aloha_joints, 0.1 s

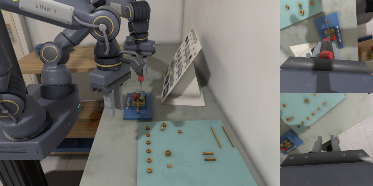R joints -23 10 -25 101 -17 70 33, 407 -276 1046, 0 0 -100, -49 -87 0, 26. L joints 2 48 55 82 -51 88 -54, 471 16 1032, 1 0 -100, -92 40 -1, 29. Torso joints 504. Base. Camera 498 -761 1350, -4 88 -47, 100 2 -4
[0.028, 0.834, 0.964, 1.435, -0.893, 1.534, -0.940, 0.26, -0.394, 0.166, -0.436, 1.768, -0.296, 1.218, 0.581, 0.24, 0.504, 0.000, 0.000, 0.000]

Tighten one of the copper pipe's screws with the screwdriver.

[0.064, 0.881, 1.045, 1.432, -0.951, 1.575, -1.436, 0.01, -0.394, 0.166, -0.436, 1.769, -0.296, 1.218, 0.581, 0.24, 0.505, 0.000, 0.000, 0.000]
